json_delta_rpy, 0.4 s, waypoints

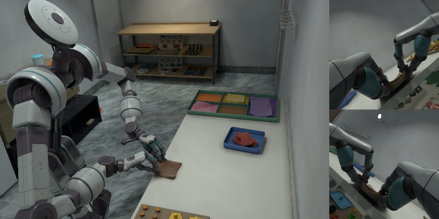R 457 7 44, 65 26 -71, 66 26 71, 2, tips 22 43 154, 30 66 156, 6 66 155. L 465 103 41, 59 -38 -71, -61 37 -70, 1, tips 22 -44 155, 31 -65 156, 6 -66 156. Base. Camera 832 -1206 1024, -21 87 -45, 98 20 -7

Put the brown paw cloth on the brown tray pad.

{"right": {"position": {"x": 65.2, "y": -8.5, "z": 142.0}, "rotation": {"roll": -0.1, "pitch": 0.2, "yaw": 0.0}, "grip": 0.00, "thumb": {"thumb_x": 0.9, "thumb_y": 17.2, "thumb_z": -4.7}, "index": {"index_x": -1.1, "index_y": -13.3, "index_z": -4.0}, "middle": {"middle_x": 0.3, "middle_y": -4.9, "middle_z": -2.3}}, "left": {"position": {"x": 66.9, "y": -4.5, "z": 142.9}, "grip": 0.00, "thumb": {"thumb_x": 0.7, "thumb_y": -20.0, "thumb_z": -5.8}, "index": {"index_x": -1.4, "index_y": 13.5, "index_z": -4.5}, "middle": {"middle_x": 0.4, "middle_y": 6.4, "middle_z": -3.0}}, "base": {"forward": 0.0, "left": 0.1, "turn_left": 0.0}}
